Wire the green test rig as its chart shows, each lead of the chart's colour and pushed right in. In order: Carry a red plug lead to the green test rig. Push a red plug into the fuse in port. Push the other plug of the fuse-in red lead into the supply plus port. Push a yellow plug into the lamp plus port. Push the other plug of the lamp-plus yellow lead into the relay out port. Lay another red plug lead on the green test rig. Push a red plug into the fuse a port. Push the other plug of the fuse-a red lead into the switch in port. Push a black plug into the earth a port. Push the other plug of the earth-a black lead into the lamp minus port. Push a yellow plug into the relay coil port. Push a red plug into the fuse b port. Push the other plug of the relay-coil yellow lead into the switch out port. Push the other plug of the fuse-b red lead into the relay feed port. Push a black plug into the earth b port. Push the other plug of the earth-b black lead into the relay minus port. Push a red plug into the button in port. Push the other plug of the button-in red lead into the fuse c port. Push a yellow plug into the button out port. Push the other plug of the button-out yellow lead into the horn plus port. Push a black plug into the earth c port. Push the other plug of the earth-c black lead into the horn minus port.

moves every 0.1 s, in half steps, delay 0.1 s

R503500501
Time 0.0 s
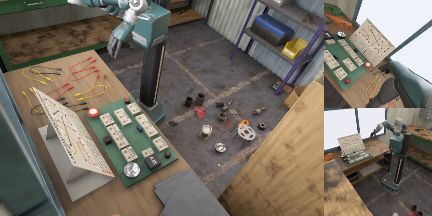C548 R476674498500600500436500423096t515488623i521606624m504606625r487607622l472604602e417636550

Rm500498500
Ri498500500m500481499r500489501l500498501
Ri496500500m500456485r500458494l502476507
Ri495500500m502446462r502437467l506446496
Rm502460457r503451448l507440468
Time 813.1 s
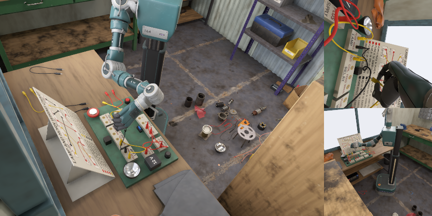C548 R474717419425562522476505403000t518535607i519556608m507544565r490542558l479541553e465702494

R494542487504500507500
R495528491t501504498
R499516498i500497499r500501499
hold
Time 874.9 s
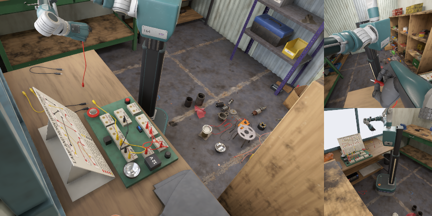C548 R427659506488569571599500516001t518535606i519556608m507545563r490543556l478542551e388621542

R506492498
R504496501
hold
hold
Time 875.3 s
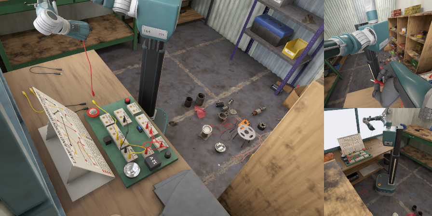C548 R428657504489569571599500515001t518535606i519556608m507545563r490543556l478542551e389619540

hold
hold
hold
hold
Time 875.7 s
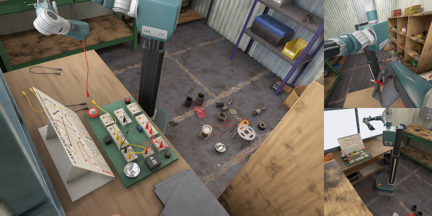C548 R428657504489569571599500515001t518535606i519556608m507545563r490543556l478542551e389619540

hold
hold
hold
hold
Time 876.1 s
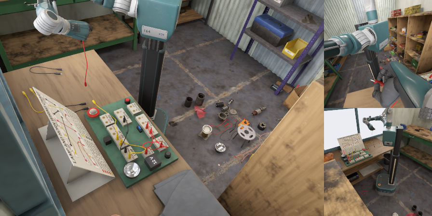C548 R428657504489569571599500515001t518535606i519556608m507545563r490543556l478542551e389619540

hold
hold
hold
hold
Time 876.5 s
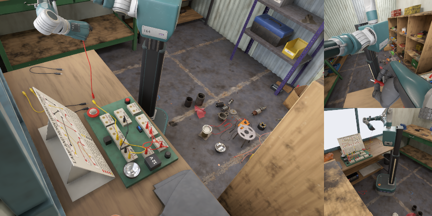C548 R428657504489569571599500515001t518535606i519556608m507545563r490543556l478542551e389619540

hold
hold
hold
hold
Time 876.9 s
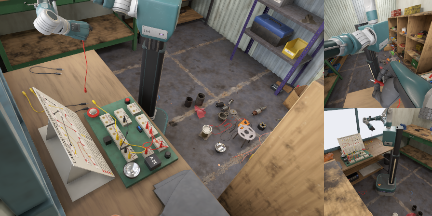C548 R428657504489569571599500515001t518535606i519556608m507545563r490543556l478542551e389619540

hold
hold
hold
hold
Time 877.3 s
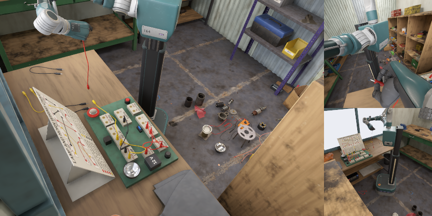C548 R428657504489569571599500515001t518535606i519556608m507545563r490543556l478542551e389619540

hold
hold
hold
hold
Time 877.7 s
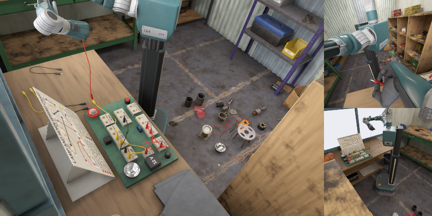C548 R428657504489569571599500515001t518535606i519556608m507545563r490543556l478542551e389619540

hold
hold
hold
hold
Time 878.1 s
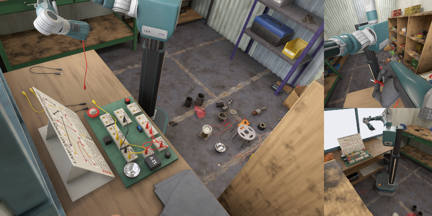C548 R428657504489569571599500515001t518535606i519556608m507545563r490543556l478542551e389619540

hold
hold
hold
hold
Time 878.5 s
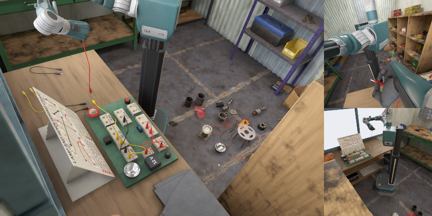C548 R428657504489569571599500515001t518535606i519556608m507545563r490543556l478542551e389619540

hold
hold
hold
hold
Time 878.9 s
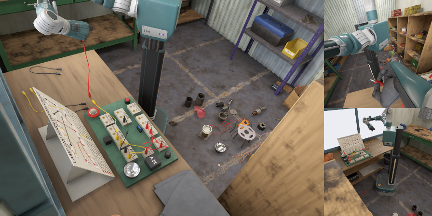C548 R428657504489569571599500515001t518535606i519556608m507545563r490543556l478542551e389619540

hold
hold
hold
hold
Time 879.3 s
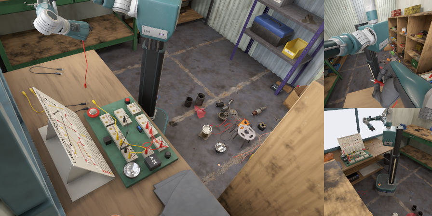C548 R428657504489569571599500515001t518535606i519556608m507545563r490543556l478542551e389619540

hold
hold
hold
hold
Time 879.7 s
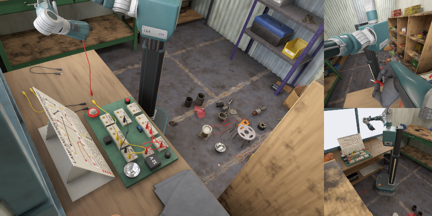C548 R428657504489569571599500515001t518535606i519556608m507545563r490543556l478542551e389619540

hold
hold
hold
hold
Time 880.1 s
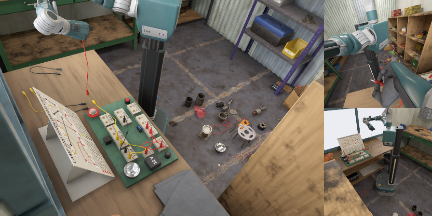C548 R428657504489569571599500515001t518535606i519556608m507545563r490543556l478542551e389619540

hold
hold
hold
hold
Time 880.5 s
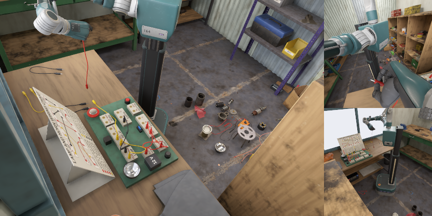C548 R428657504489569571599500515001t518535606i519556608m507545563r490543556l478542551e389619540

hold
hold
hold
hold
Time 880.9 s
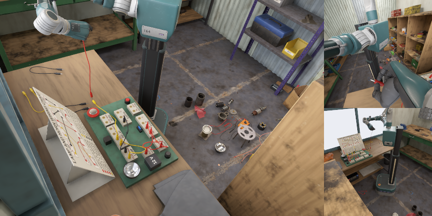C548 R428657504489569571599500515001t518535606i519556608m507545563r490543556l478542551e389619540

hold
hold
Rt501505498
hold
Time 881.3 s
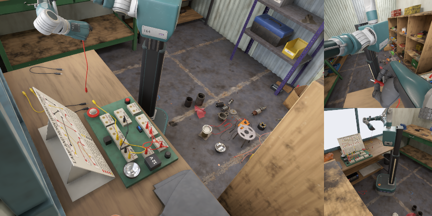C548 R428657504489569571599500515001t518535606i519556608m507545563r490543556l478542551e389619540

hold
hold
hold
hold
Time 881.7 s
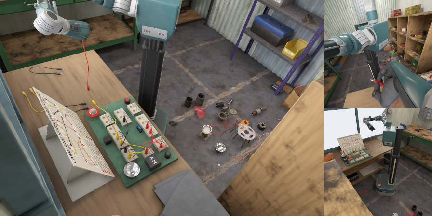C548 R428657504489569571599500515000t518535606i519556608m507545563r490543556l478542551e389619540

hold
hold
hold
hold
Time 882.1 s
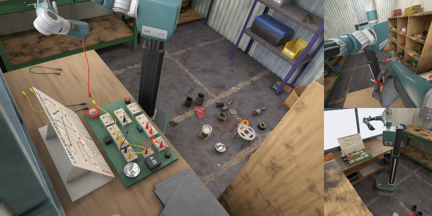C548 R428657504489569571599500515000t518535606i519556608m507545563r490543556l478542551e389619540

hold
hold
hold
hold
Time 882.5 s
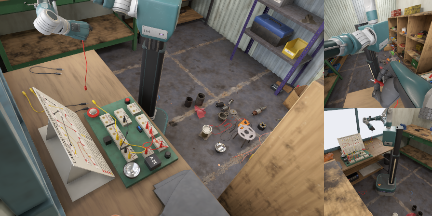C548 R428657504489569571599500515000t518535606i519556608m507545563r490543556l478542551e389619540

hold
hold
hold
hold
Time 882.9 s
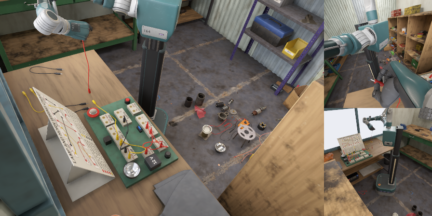C548 R428657504489569571599500515000t518535606i519556608m507545563r490543556l478542551e389619540

hold
hold
hold
hold
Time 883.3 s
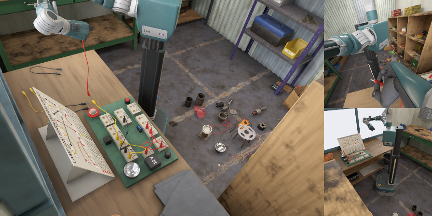C548 R428657504489569571599500515000t518535606i519556608m507545563r490543556l478542551e389619540

hold
hold
hold
R504498501
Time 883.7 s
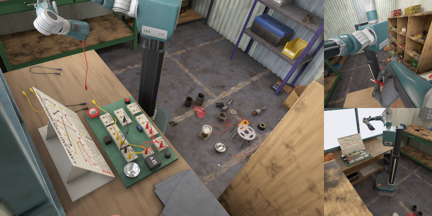C548 R428657504489569571599500515000t518535606i519556608m507545563r490543556l478542551e389619540

R508498497e497508499
R511498496500502500500
R515496495
R521496493498502501500
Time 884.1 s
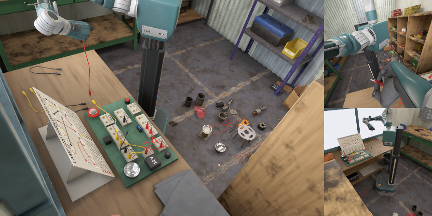C548 R429657503489569572599500515000t518535606i519556608m507545563r490543556l478542551e389620540

R530494488498504501500e501502485
R537494483
R543492479500504500500
R551492476500506500500
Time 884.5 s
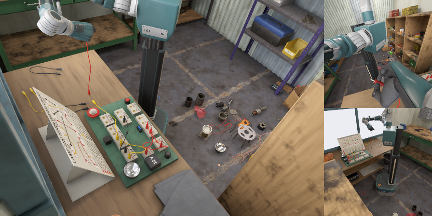C548 R434656501491569571599500513000t518535606i519556608m507545563r490543556l478542551e389620536

R557492474500508500500
R558492472500508500500
R560494471499506498500
R559492474497506499500e511504465
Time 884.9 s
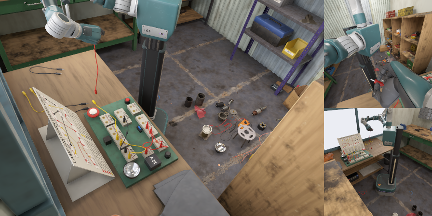C548 R445654495494569572600501508000t518535606i519556608m507545563r490543556l478542551e392617529

R556492479498506501500
R551490483500508500500t500506497i501494497
R547490482
R540492482500506500500t500505498i501495498
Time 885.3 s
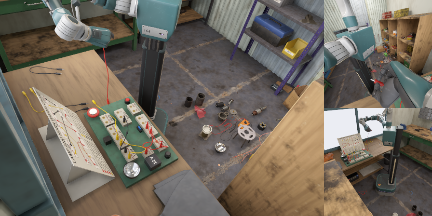C548 R456653490497569572600500504000t518535606i519556608m507545563r490543556l478542551e394616522

R535494486t501504498i501496498
R528496488500504500500m500500501
R519498494t500504498e503510490
R513498495497502499500
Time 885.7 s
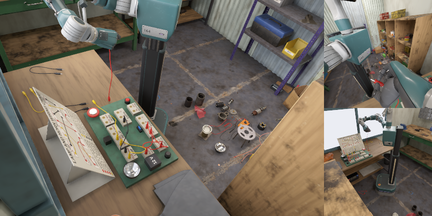C548 R463652486498569572600500502001t519535606i519556608m507545563r490543556l478542551e397615517

R508498499
hold
R505498502
hold
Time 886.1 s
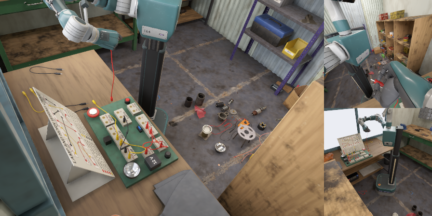C548 R464651485500570572600500501001t518535606i519556608m507545563r490543556l478542551e397616516

hold
R503500501
hold
hold
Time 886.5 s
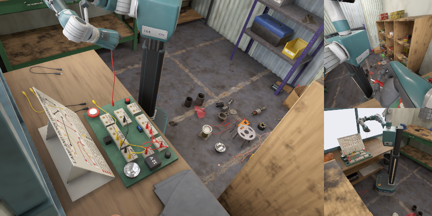C548 R464651485500570572600500501001t518535606i519556608m507545563r490543556l478542551e397616516

hold
hold
hold
hold
